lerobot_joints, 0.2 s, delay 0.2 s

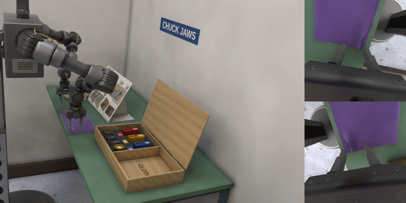R joints 69 19 -118 120 -59 -37 -87, 312 -112 47, 3 14 -99, 100 1 4, 50. L joints 74 32 -125 127 -50 -39 -96, 309 195 59, 5 -14 -99, -100 -2 -4, 50. Torso joints 923. Base. Camera -34 -1774 880, 42 84 -35, 91 -40 12
{"right_j1.pos": 68.9, "right_j2.pos": 19.0, "right_j3.pos": -117.8, "right_j4.pos": 120.1, "right_j5.pos": -59.4, "right_j6.pos": -37.3, "right_j7.pos": -86.9, "right_grip.pos": 45, "left_j1.pos": 73.7, "left_j2.pos": 32.2, "left_j3.pos": -125.1, "left_j4.pos": 126.9, "left_j5.pos": -50.1, "left_j6.pos": -38.6, "left_j7.pos": -96.2, "left_grip.pos": 46, "t1.pos": 922.5, "forward.pos": 0.0, "left.pos": 0.0, "turn_left.pos": 0.0}

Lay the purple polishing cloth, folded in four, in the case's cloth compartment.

{"right_j1.pos": 72.8, "right_j2.pos": 17.8, "right_j3.pos": -117.0, "right_j4.pos": 124.8, "right_j5.pos": -64.3, "right_j6.pos": -35.4, "right_j7.pos": -76.1, "right_grip.pos": 45, "left_j1.pos": 77.5, "left_j2.pos": 29.9, "left_j3.pos": -124.4, "left_j4.pos": 129.8, "left_j5.pos": -55.1, "left_j6.pos": -37.3, "left_j7.pos": -78.9, "left_grip.pos": 46, "t1.pos": 922.5, "forward.pos": 0.0, "left.pos": 0.0, "turn_left.pos": 0.0}
